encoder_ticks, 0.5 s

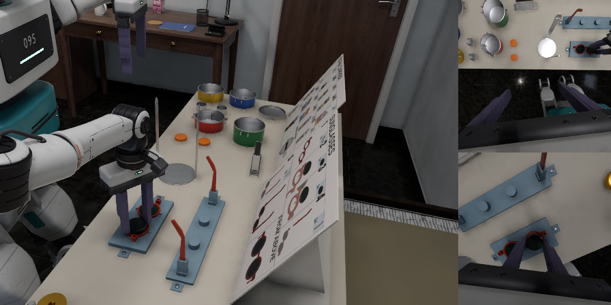R joints 86 37 -101 112 -98 79 -60, 397 -133 36, 0 0 -100, -70 -72 0, 45. L joints 112 55 -76 125 120 -108 77, 309 211 292, 0 0 -100, 0 -100 0, 128. Torso joints 330. Camera 611 -797 659, -2 85 -53, 99 7 8
3030,2474,900,3328,935,2947,1367,45,3318,2670,1188,3475,3414,824,2926,128,330

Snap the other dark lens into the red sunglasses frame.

3022,2472,895,3323,925,2941,1367,59,3318,2670,1188,3475,3414,824,2926,128,330
